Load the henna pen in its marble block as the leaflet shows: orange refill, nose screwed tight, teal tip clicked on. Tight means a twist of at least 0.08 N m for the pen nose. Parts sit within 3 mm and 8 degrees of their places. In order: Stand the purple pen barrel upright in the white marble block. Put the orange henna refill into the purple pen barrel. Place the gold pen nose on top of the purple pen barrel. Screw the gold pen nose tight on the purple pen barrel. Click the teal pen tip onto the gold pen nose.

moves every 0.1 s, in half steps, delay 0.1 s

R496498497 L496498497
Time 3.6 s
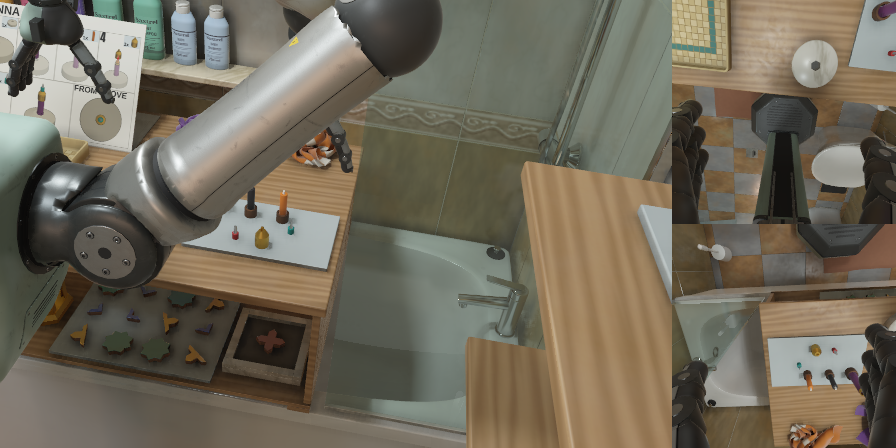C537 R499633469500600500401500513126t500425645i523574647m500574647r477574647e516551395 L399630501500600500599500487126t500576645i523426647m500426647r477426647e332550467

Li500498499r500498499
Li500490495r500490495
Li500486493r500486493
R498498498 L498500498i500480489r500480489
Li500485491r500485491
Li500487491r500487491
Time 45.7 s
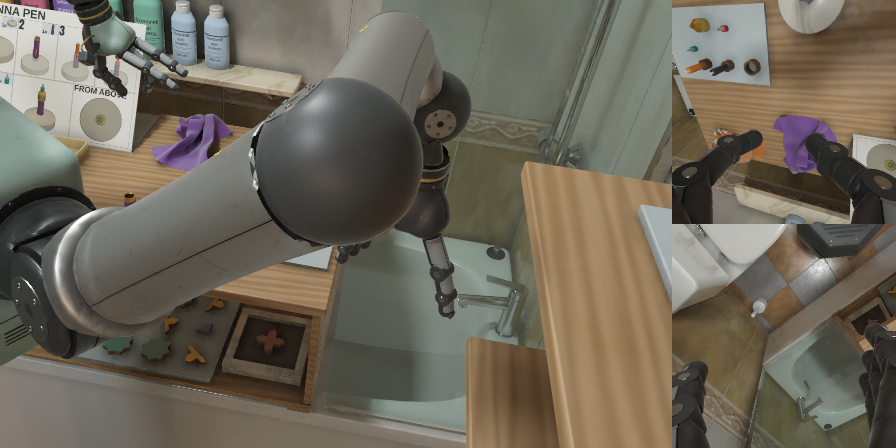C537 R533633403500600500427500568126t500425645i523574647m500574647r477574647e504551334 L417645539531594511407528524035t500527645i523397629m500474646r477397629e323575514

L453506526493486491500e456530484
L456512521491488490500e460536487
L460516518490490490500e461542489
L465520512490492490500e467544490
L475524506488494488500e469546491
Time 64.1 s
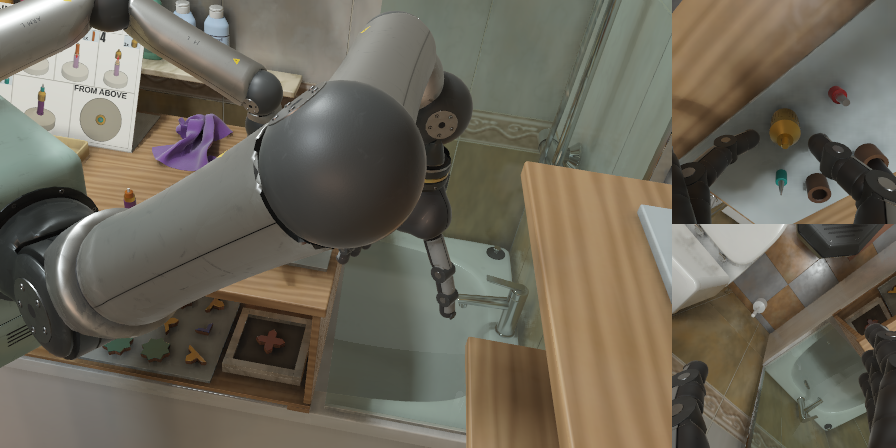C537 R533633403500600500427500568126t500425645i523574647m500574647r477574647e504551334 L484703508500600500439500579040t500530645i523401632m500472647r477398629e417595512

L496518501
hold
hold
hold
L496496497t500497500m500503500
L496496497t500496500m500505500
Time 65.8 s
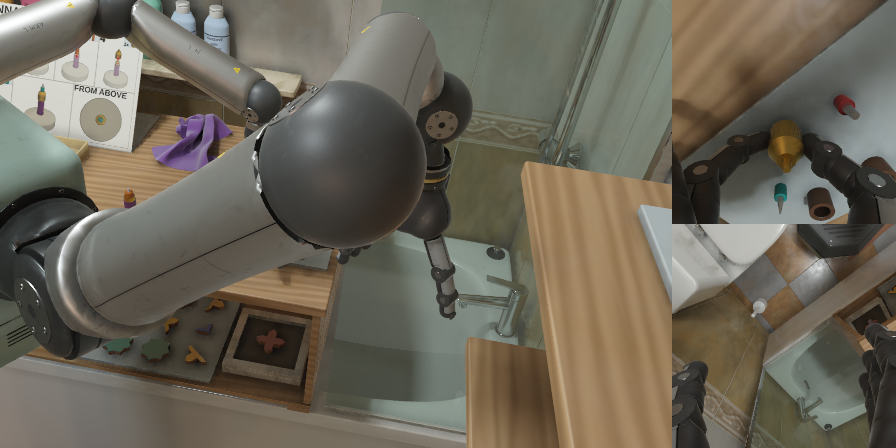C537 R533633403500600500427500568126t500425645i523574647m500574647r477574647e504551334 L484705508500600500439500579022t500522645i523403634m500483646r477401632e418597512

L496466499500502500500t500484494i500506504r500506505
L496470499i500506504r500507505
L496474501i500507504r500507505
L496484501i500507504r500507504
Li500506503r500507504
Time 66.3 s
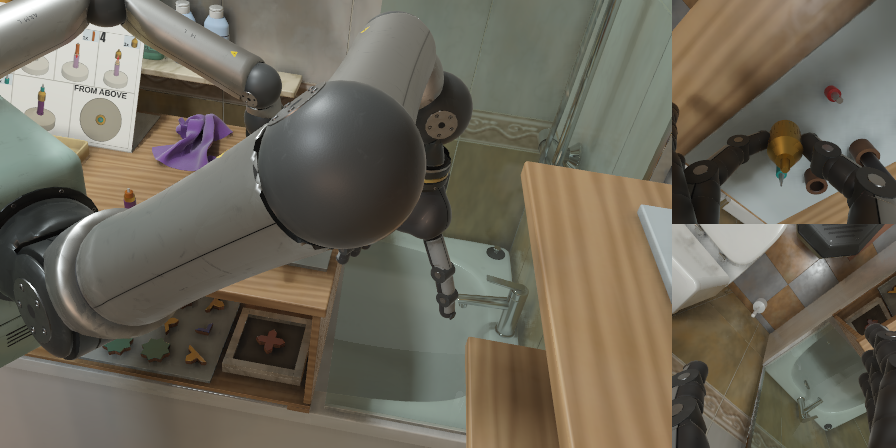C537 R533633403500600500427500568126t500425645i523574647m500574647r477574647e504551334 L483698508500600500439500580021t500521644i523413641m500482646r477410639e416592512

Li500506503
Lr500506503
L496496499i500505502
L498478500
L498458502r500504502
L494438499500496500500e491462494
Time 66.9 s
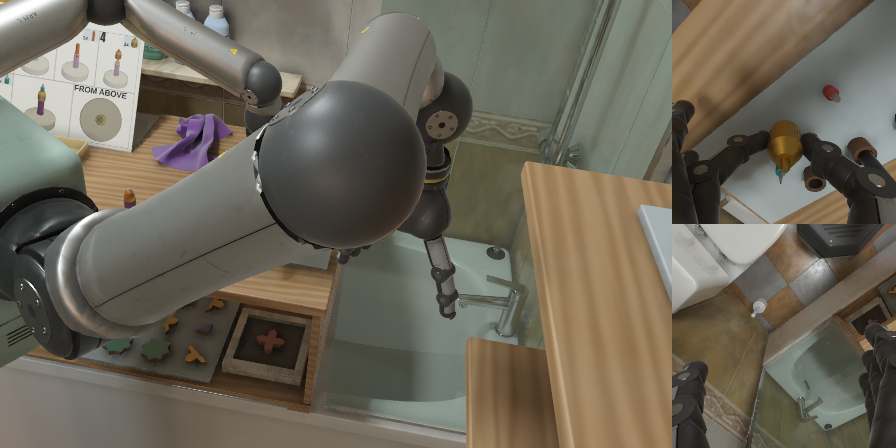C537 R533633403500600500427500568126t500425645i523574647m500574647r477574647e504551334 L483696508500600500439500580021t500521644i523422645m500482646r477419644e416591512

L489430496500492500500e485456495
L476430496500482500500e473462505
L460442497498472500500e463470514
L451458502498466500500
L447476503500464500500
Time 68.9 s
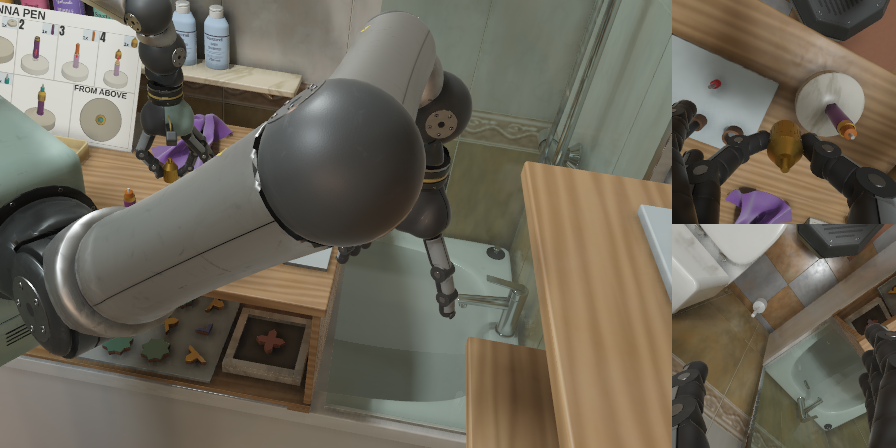C537 R533633403500600500427500568126t500425645i523574647m500574647r477574647e504551334 L439670508500600500403501477021t500521644i523422645m500482646r477422645e370574524

L443498500500464502500e448510507
L441510500500470500500e446516507
L439520500500476500500e448522507
L450524497500486500500e461522505
L466522496500494500500e477516504
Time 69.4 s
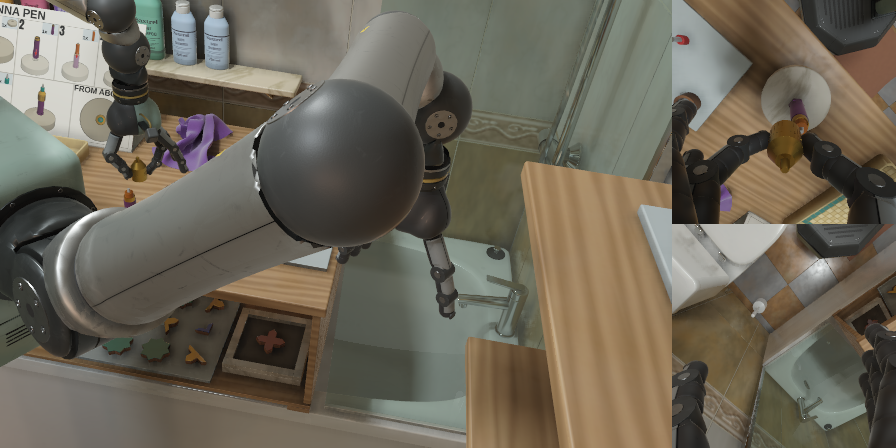C537 R533633403500600500427500568126t500425645i523574647m500574647r477574647e504551334 L424672508500600500414500449021t500521644i523422645m500482646r477422645e356578526

L484514497
hold
hold
hold
L498506500
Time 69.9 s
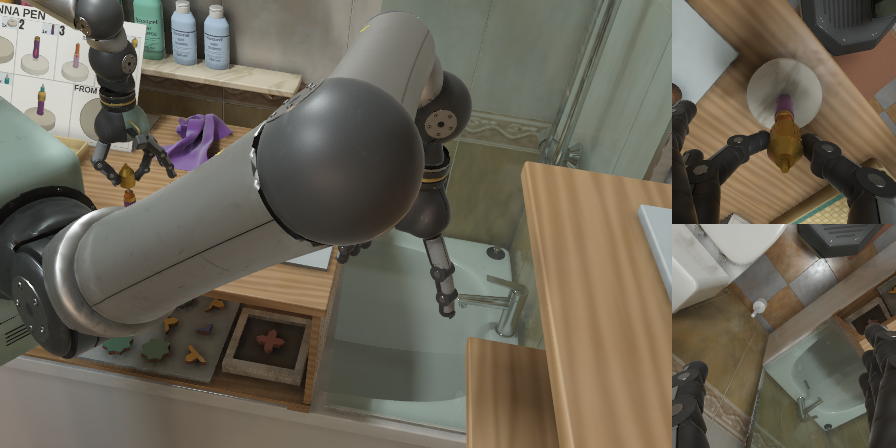C537 R533633403500600500427500568126t500425645i523574647m500574647r477574647e504551334 L420675508500600500415500447021t500521644i523422645m500482646r477422645e352580526

L498516502
L498522502
L498520500
L498512500
hold
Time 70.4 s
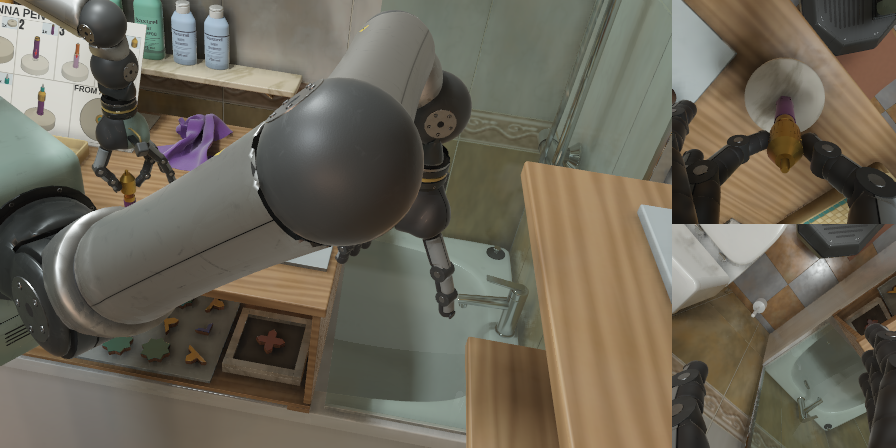C537 R533633403500600500427500568126t500425645i523574647m500574647r477574647e504551334 L420680508500600500415500447021t500521644i523422645m500482646r477422645e353582527

L498498498
hold
hold
L500502498498500500500
L500506498
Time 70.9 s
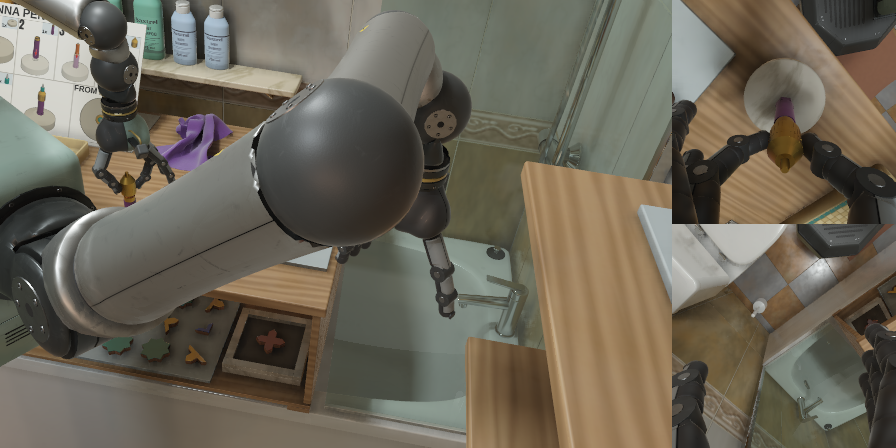C537 R533633403500600500427500568126t500425645i523574647m500574647r477574647e504551334 L420680508500600500415500447021t500521644i523422645m500482646r477422645e354583528

L498508498
L498508498
L498510498
L496510499
L496506499
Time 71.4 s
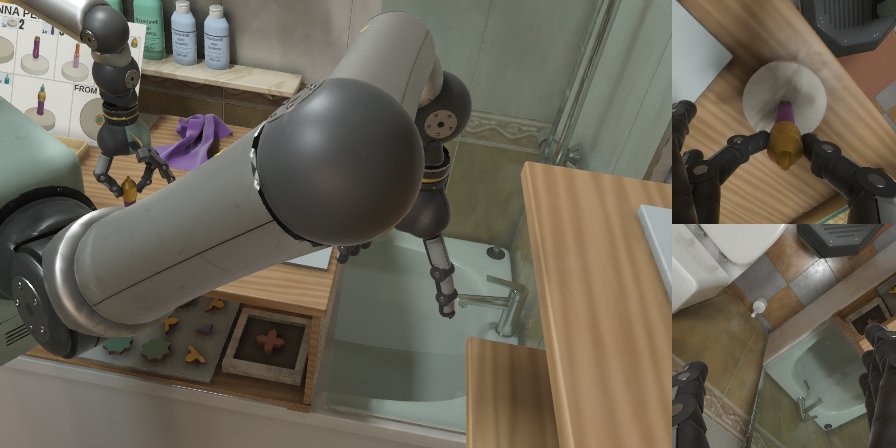C537 R533633403500600500427500568126t500425645i523574647m500574647r477574647e504551334 L420682508500600499415500447021t500521644i523422645m500482646r477422645e354584528

hold
hold
L498500498500522502500
L498500498500546502500e511490498
L498500498500572500500
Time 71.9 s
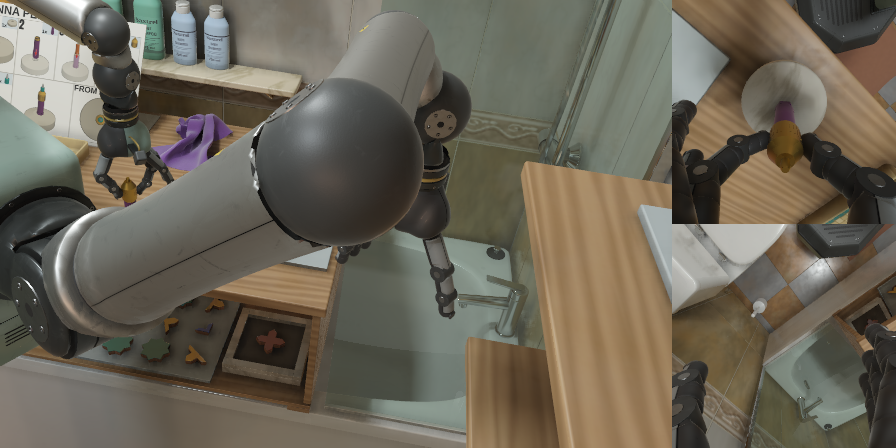C537 R533633403500600500427500568126t500425645i523574647m500574647r477574647e504551334 L420683508500600499410499457021t500521644i523422645m500482646r477422645e355584528

L496500497500594500500
L496502497500604500500e506494499
L496502497500604500500
L496502497500602500500
L496502497500604500500e505492497
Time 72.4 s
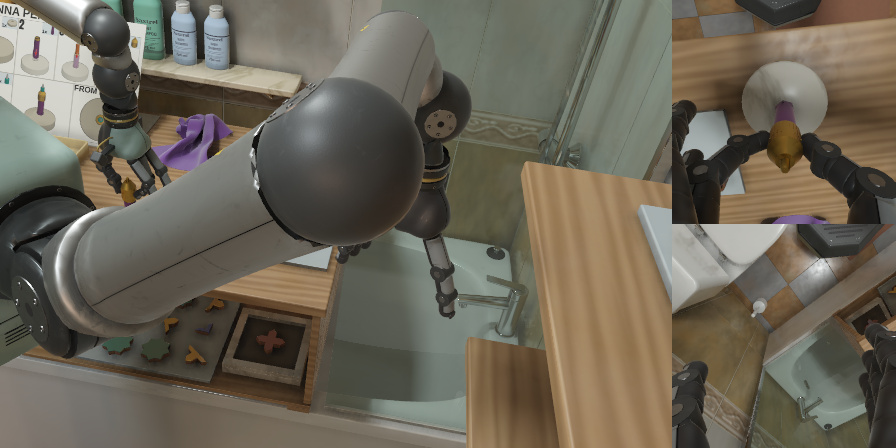C537 R533633403500600500427500568126t500425645i523574647m500574647r477574647e504551334 L420683507499600500409500542021t500521644i523422645m500482646r477422645e355582528

L496502497500604500500
L496500499500606500500
L496500499500606500500e502492498
L498502502500604500500
L498500502500604500500
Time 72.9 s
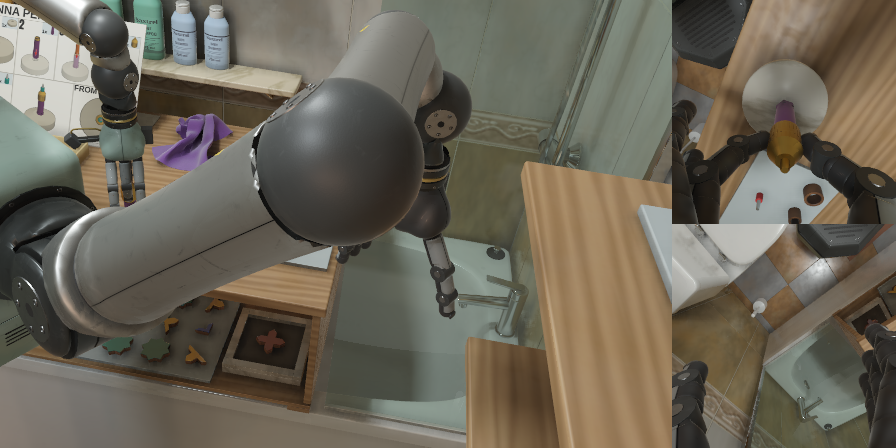C537 R533633403500600500427500568126t500425645i523574647m500574647r477574647e504551334 L419683508500600500484500599021t500521644i523422645m500482646r477422645e355580527

L498500502500604500500
L498500502500606500500e497510504
L498500502500606500500
L498500502500604500500
L498500500500602498500
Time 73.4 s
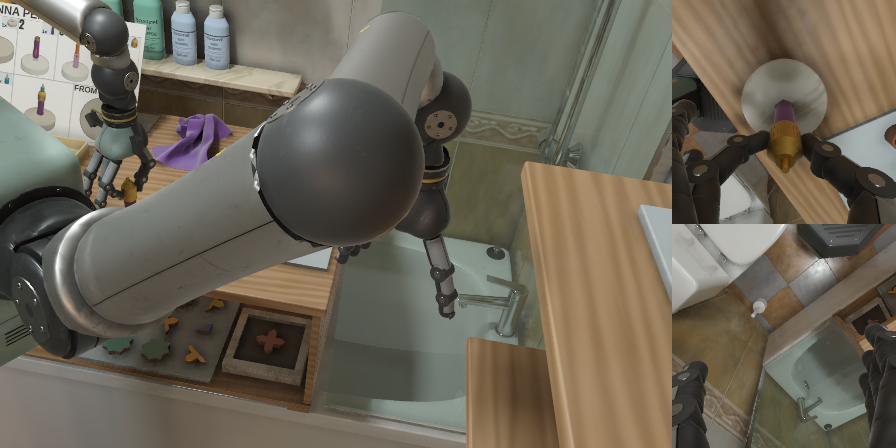C537 R533633403500600500427500568126t500425645i523574647m500574647r477574647e504551334 L419683508500600500574500568021t500521644i523422645m500482646r477422645e355581527

L498500500500602498500e503492496
L498500500500604500500
L500500500500604500500
L500500500500604500500e499510504
L500498500500604498500
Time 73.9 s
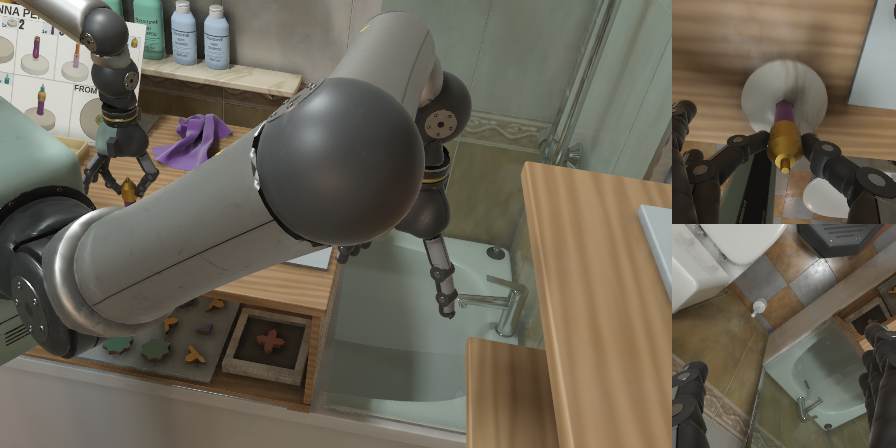C537 R533633403500600500427500568126t500425645i523574647m500574647r477574647e504551334 L419683508500600500597500478021t500521644i523422645m500482646r477422645e355580527

L500498500500604498500
L500500498500604498500
L500500498500602500500
L500500498500582500500
L500500498500560500500e507492497
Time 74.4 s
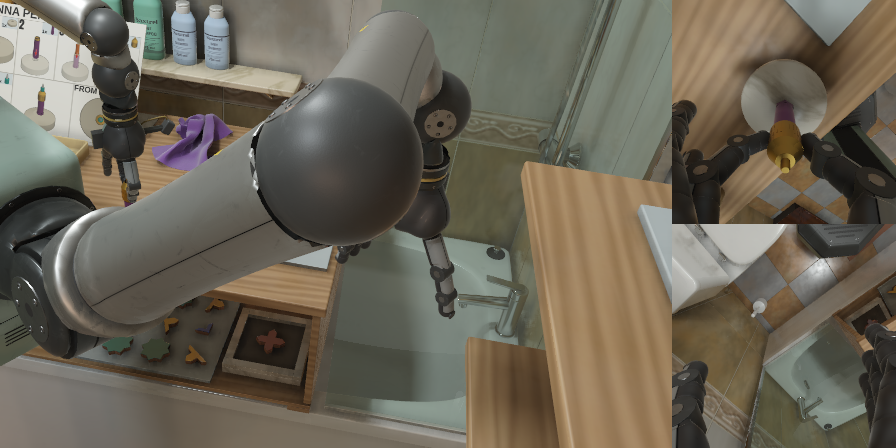C537 R533633403500600500427500568126t500425645i523574647m500574647r477574647e504551334 L420683508500600500539500408021t500521644i523422645m500482646r477422645e355581527

L500500498500532500500
L498500498500510500500
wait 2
Lt500488496m500518493
Lt500496499m500506498
Lt500501500m500500501
L498500500500496500500m500499500
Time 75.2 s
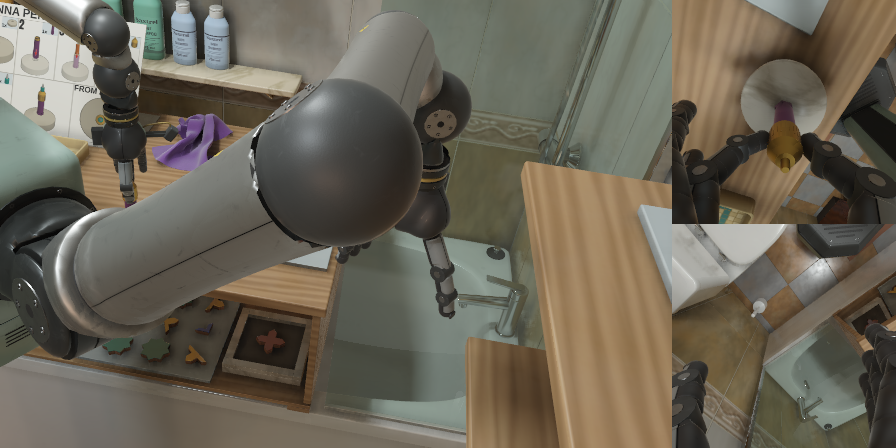C537 R533633403500600500427500568126t500425645i523574647m500574647r477574647e504551334 L420683508500600500519500402022t500522644i523422645m500481646r477422645e356580527

L498500500500478500500t500501500
L498500500500454500500t500501500m500500499
L496500499500426500500t500503500m500498500
L496500499500404498500t500508500i500492496m500492500r500492496e498506502
L498498498500394498500t500509500i500486492m500490500r500486492
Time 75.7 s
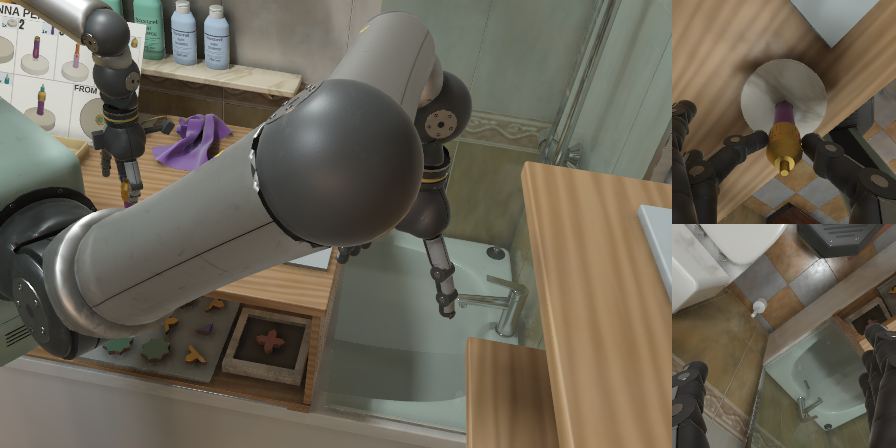C537 R533633403500600500427500568126t500425645i523574647m500574647r477574647e504551334 L420684508500600500558500419028t500524645i523422645m500479646r477422645e355581527

L498496498500392500500t500505500i500486492m500493500r500481488
L496498497500392500500i500487492m500498500r500487491
L498500500500394500500i500490493r500489492e504504501
L498500498500392500500i500491494r500493494
L498498498500394500500i500494495
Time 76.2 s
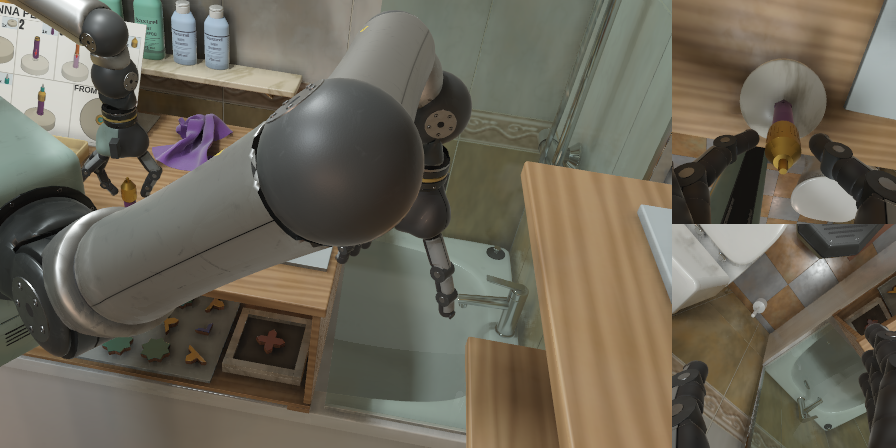C537 R533633403500600500427500568126t500425645i523574647m500574647r477574647e504551334 L420683508501600500600499506041t500531645i523403634m500472647r477401632e354583528

L498500498500392500500i500496496e504506503
L498500498500394500500r500496496
L500498498500392500500r500496496
L500498498500394500500e506504501
L498500498500392500500i500500501
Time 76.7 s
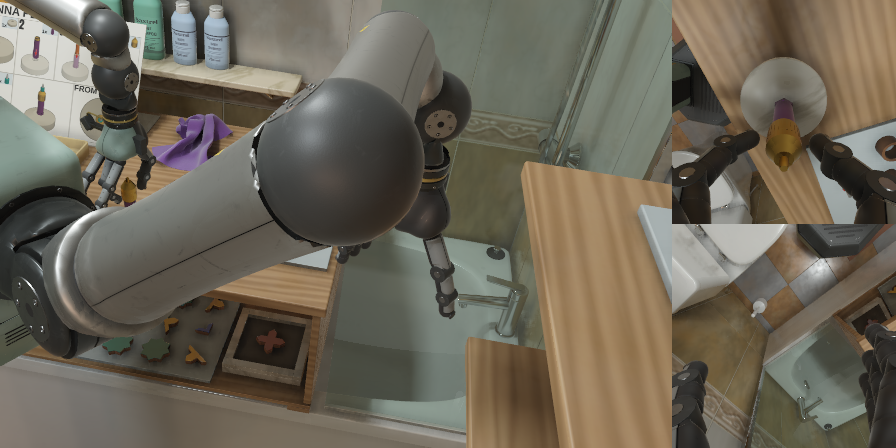C537 R533633403500600500427500568126t500425645i523574647m500574647r477574647e504551334 L420683508500600500547500588041t500531645i523398629m500472647r477401633e354585528

L498500498500392500500
L498500498500392500500i500500501e504504503
L498498498500392500500r500496496
L500498498500394500500
L498498500500392500500i500499499e500506502
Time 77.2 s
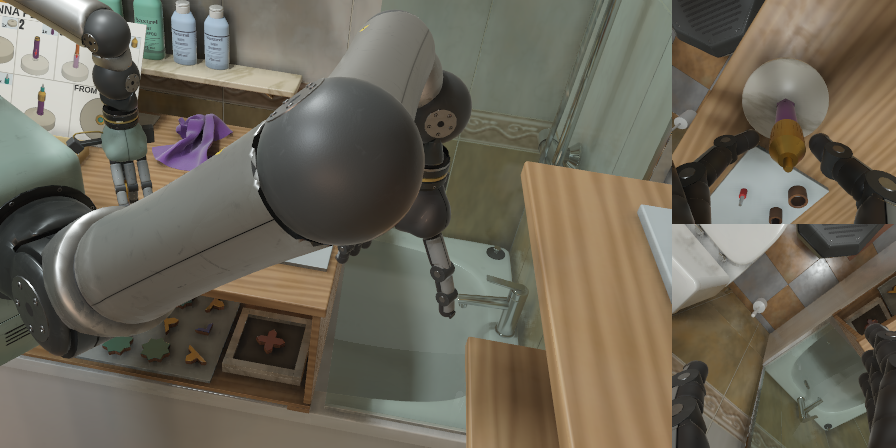C537 R533633403500600500427500568126t500425645i523574647m500574647r477574647e504551334 L420683508500600500451500587041t500531645i523399630m500472647r477402633e355586529

L498500500500392500500i500498498
L498500500500392500500r500496496
L498500500500394500500e500504502
L498498500500396500500e503484496
L498498500500414500500e505482495
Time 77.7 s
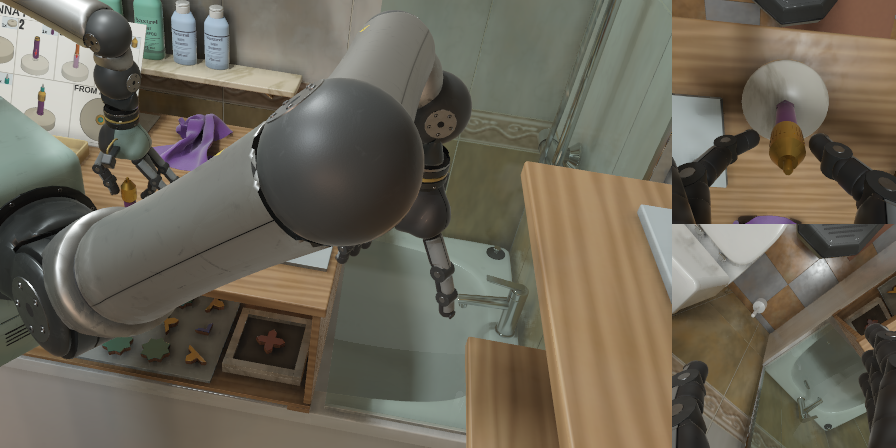C537 R533633403500600500427500568126t500425645i523574647m500574647r477574647e504551334 L420684508499600500400499505041t500531645i523399631m500472647r477402633e355588529

L498498500500438500500r500496496
L498500500500466500500
hold
L498498498
Lr500496496
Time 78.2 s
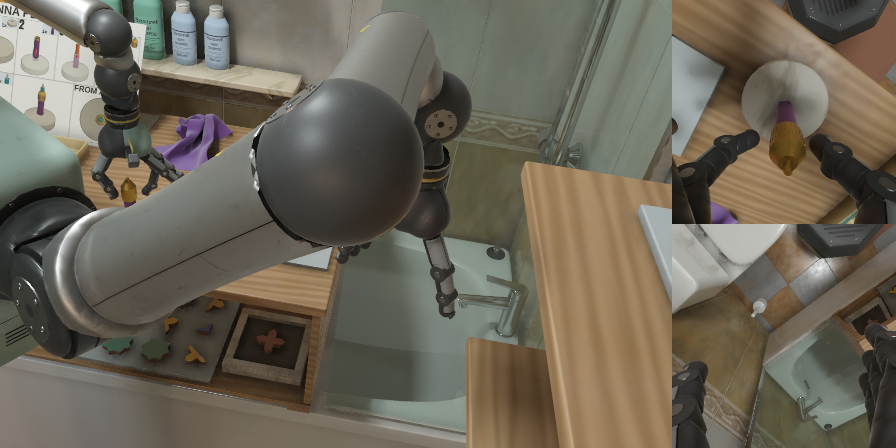C537 R533633403500600500427500568126t500425645i523574647m500574647r477574647e504551334 L420684508499600500406499467041t500531645i523399631m500472647r477403634e355586529

Lt500499500i500498498m500502500r500495495
L496496499t500496500m500505500
L496494499
Lt500496500m500505500
L498498500500498500500t500496500m500505500
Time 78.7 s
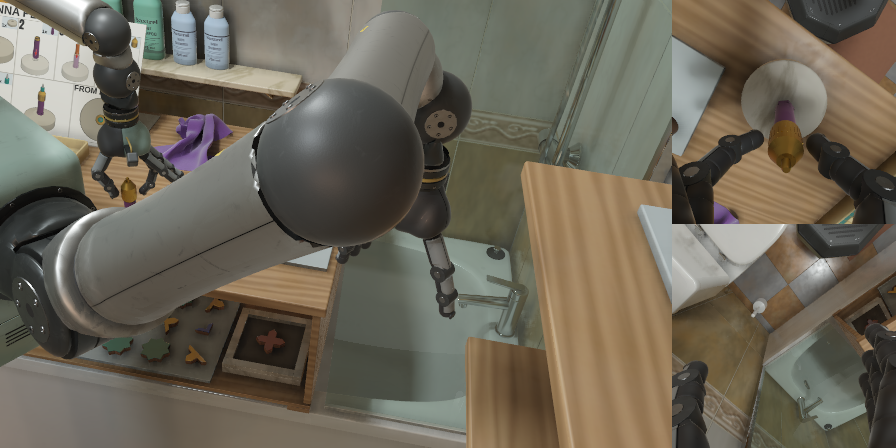C537 R533633403500600500427500568126t500425645i523574647m500574647r477574647e504551334 L420683508499600500406499467034t500528645i523400631m500476646r477402633e355586529

Lt500496500m500505500
L498498500t500496500m500505500
Lt500496500m500505500
Lt500496500m500502500
Lt500495499i500499499m500508497r500496497
L498498498500506498500t500490497i500502501m500517493r500499499
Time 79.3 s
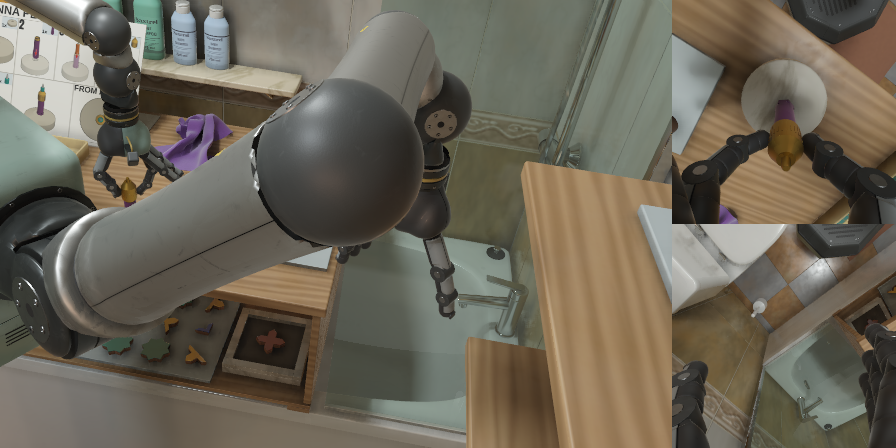C537 R533633403500600500427500568126t500425645i523574647m500574647r477574647e504551334 L420683508499600500406499466024t500523645i523400631m500481647r477402633e354586529

L498500498500524498500t500485494i500505504m500524489r500503502
L498500500500546500500i500506505r500507505e504494499
L498498500500574500500t500484494i500505503m500523490r500506505
L498498500500596500500i500503502r500507505
L498498498500606500500i500503502r500507504e504492499
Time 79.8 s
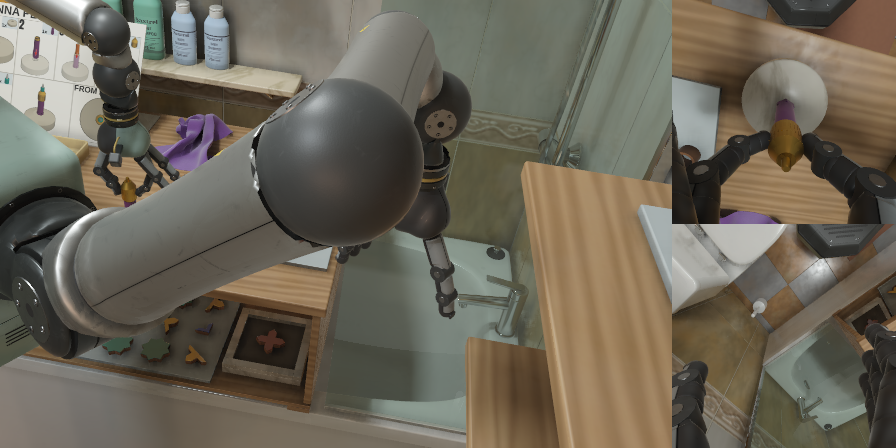C537 R533633403500600500427500568126t500425645i523574647m500574647r477574647e504551334 L420683508500600500400500509021t500522644i523409638m500483646r477406637e354585528

L498498498500606500500i500506504r500505504
L498498498498608500500i500505503r500506504e505490497
L498498500498608500500i500503502r500506504
L496498499500610500500i500502501r500503501
L496500499500608500500e504490499
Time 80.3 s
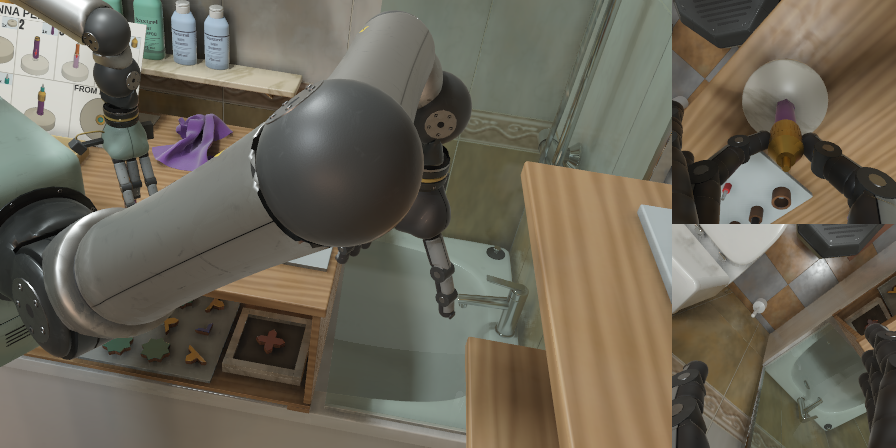C537 R533633403500600500427500568126t500425645i523574647m500574647r477574647e504551334 L420683508499600499455501589021t500522644i523414642m500483646r477416643e355583528

L498500500500608500500r500500499
L500498500500608498500i500501501r500504502
L498498500498608498500e503494496
L498498500500608500500i500501500r500505502
L498498498500606500500i500497498e509488497
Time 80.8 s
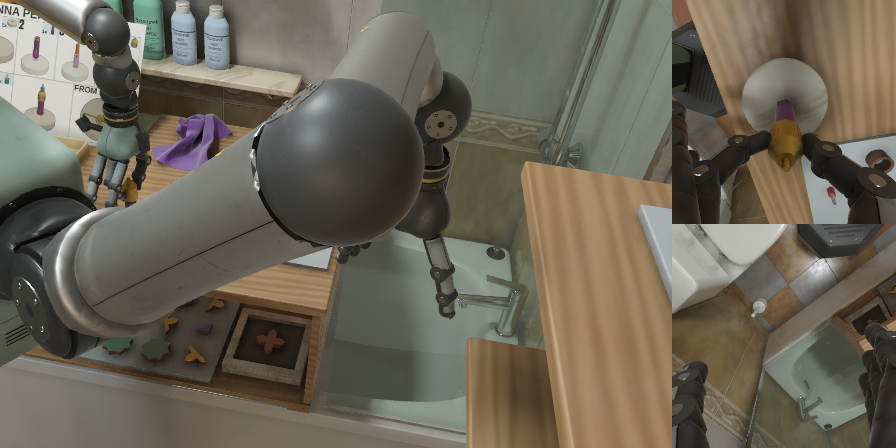C537 R533633403500600500427500568126t500425645i523574647m500574647r477574647e504551334 L419683508499600499552501586021t500522644i523415643m500483646r477420644e355581527

L498498498500606500500
L498498500500606500500i500501500
L498498500498606500500i500501501e503490496
L498498500498606498500e498502500
L498498500500608498500i500502501
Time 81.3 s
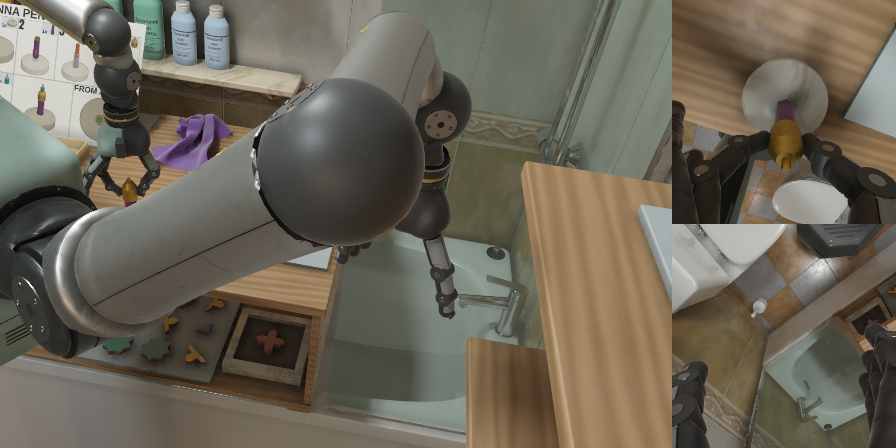C537 R533633403500600500427500568126t500425645i523574647m500574647r477574647e504551334 L419683508499600499600501502021t500522644i523414642m500483646r477422645e356579526

L496498499500608500500i500498499
L496498501500608500500
L498498500498608500500i500498499
L498500500498604500500i500498499
L500498498500586500500
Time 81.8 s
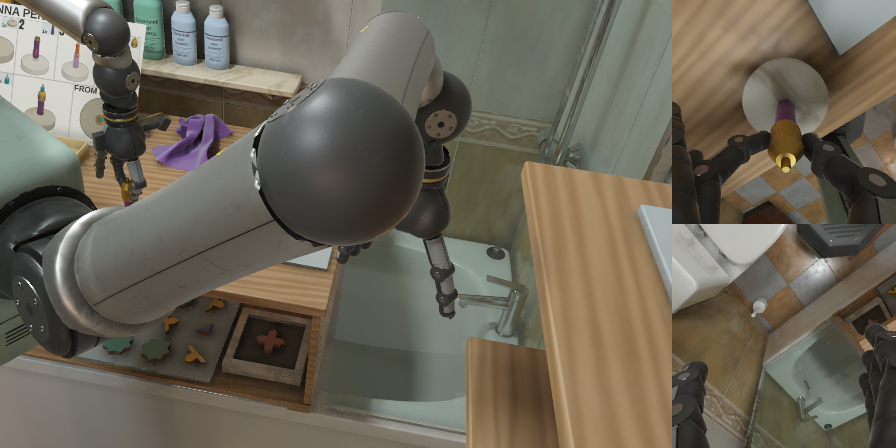C537 R533633403500600500427500568126t500425645i523574647m500574647r477574647e504551334 L419683508499600500555500416021t500522644i523413641m500483646r477422645e356580527

L498496498500560498500
L498498498500532498500
hold
hold
hold
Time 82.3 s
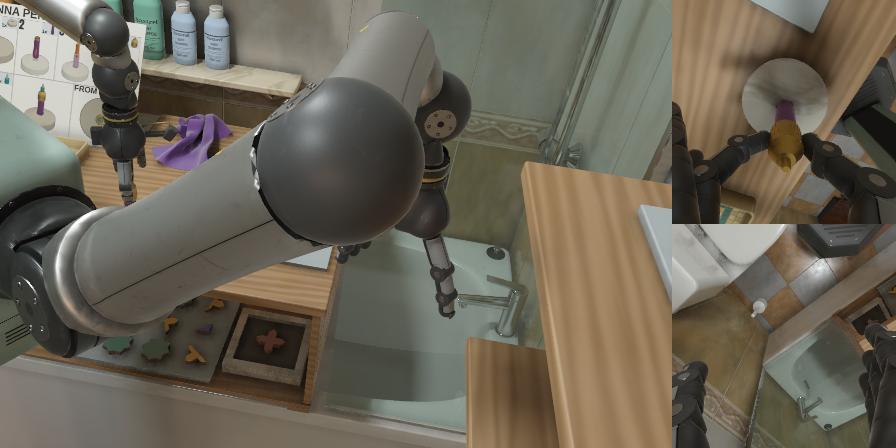C537 R533633403500600500427500568126t500425645i523574647m500574647r477574647e504551334 L419683508500600500520500402021t500522644i523412641m500483646r477422645e356579527

Lt500492498m500512496
Lt500501500i500499500m500501500
Lm500499500
L498498500500496500500
L498498498500478500500t500501500e504496499
L498498498500454500500i500500501m500499500r500498499
L498500500500426500500t500505500i500499500m500495500r500497499
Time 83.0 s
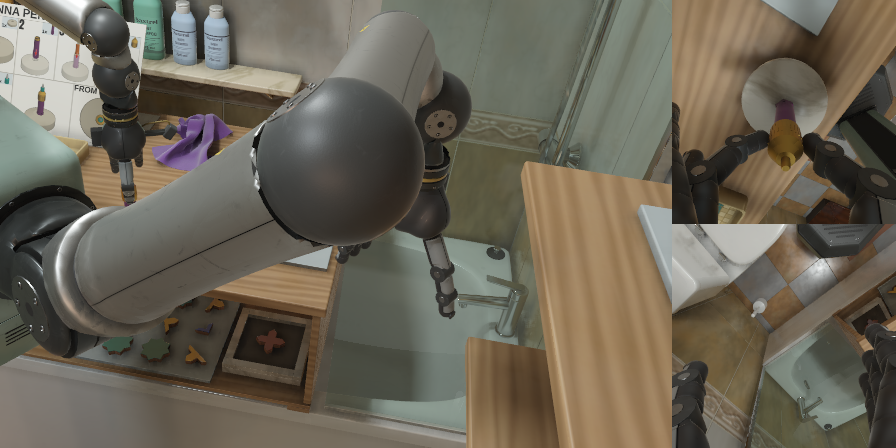C537 R533633403500600500427500568126t500425645i523574647m500574647r477574647e504551334 L419683508499600500531500405026t500524645i523412640m500480647r477422645e356579527

L496500499500404500500t500508500i500493495m500490500r500487493e502506500
L496500499502394500500t500507500i500490492r500483490
L498498498502392500500t500503500i500490492m500495500r500484490
L498498498500394500500i500492493r500488491
L496498497500392500500i500494495r500492494e500506502
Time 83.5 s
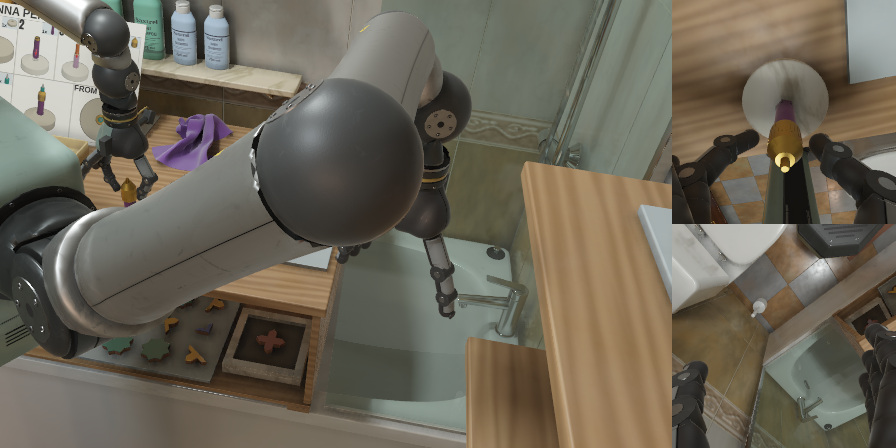C537 R533633403500600500427500568126t500425645i523574647m500574647r477574647e504551334 L419683508499600500594501467041t500531645i523402633m500471647r477404635e355581527

L496500497500394500500r500495496
L498500498500392500500
L498500498500392500500r500499499e504506501
L498498498502392500500
L500498498502392500500
